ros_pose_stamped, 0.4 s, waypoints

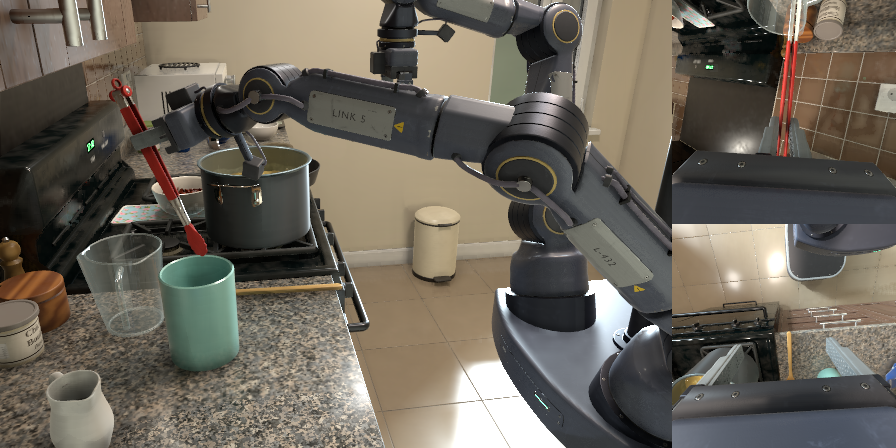R 340 -289 345, 0 0 -100, 0 100 0, 110. L 750 -105 362, 81 -49 -33, 48 87 -12, 13. Camera 597 687 539, -14 -92 -38, -99 15 0
right_pose: {position: {x: 0.3397, y: -0.2894, z: 0.3453}, orientation: {x: 0.000, y: -1.000, z: -0.001, w: 0.001}}
right_gripper: {position: 0.1100}
left_pose: {position: {x: 0.7499, y: -0.1053, z: 0.3621}, orientation: {x: 0.170, y: 0.799, z: -0.189, w: 0.545}}
left_gripper: {position: 0.0129}

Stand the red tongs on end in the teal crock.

right_pose: {position: {x: 0.3396, y: -0.2894, z: 0.3454}, orientation: {x: 0.000, y: -1.000, z: 0.000, w: 0.001}}
left_pose: {position: {x: 0.7482, y: -0.1051, z: 0.2571}, orientation: {x: 0.168, y: 0.796, z: -0.192, w: 0.548}}
left_gripper: {position: 0.0002}
